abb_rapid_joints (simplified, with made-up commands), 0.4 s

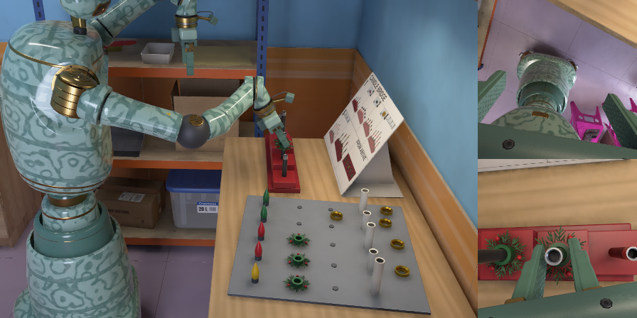R joints 81 17 -66 71 72 -96 -101, 699 -118 124, 50 -2 -87, -4 -100 0, 26. L joints 137 12 -94 96 160 -110 118, 412 -3 353, 0 0 -100, 0 -100 0, 110. Torso joints 247. Base. Camera 248 -1561 849, 18 87 -47, 98 -20 1
T_ROB_R: MoveAbsJ [81.4,17.3,-66.1,71.5,71.7,-95.9,-100.8], v10, fine, tool0;
T_ROB_R: g_MoveTo 25.8;
T_ROB_L: MoveAbsJ [136.9,12.1,-94.0,95.5,160.1,-110.2,117.9], v10, fine, tool0;
T_ROB_L: g_MoveTo 110.0;
Set_torso [247.0];
Set_base [0.0,0.0,0.0];

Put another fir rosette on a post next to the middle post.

T_ROB_R: MoveAbsJ [78.0,16.9,-67.5,69.6,67.0,-90.1,-102.6], v100, fine, tool0;
T_ROB_R: g_MoveTo 19.9;
